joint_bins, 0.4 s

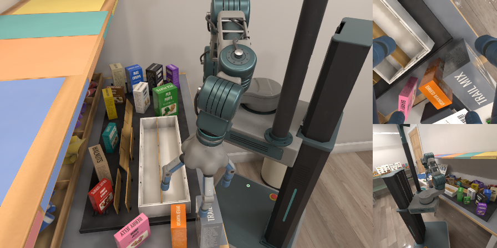R joints -29 -90 31 81 24 67 -36, 54 494 177, 15 6 -99, -67 74 -6, 136, tips 0 -77 158, 78 0 158, 0 78 158, -77 0 158. Torso joints 591. Base. Camera -158 868 704, 42 -66 -62, -85 -53 -1

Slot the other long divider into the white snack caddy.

172 131 119 149 106 126 98 163 128 139 128 118 128 128 128 118 128 139 128 128 128 128 128 128
